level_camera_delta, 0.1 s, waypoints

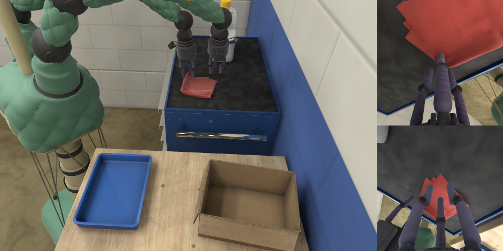R 119 640 1071, -1 98 21, 89 10 -45, 33. L 5 687 1110, 9 100 2, -26 4 -96, 36. Camera 1677, 0 67 74, 100 0 0

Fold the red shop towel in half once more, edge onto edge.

R499500500500499500500 L500500499499500499466
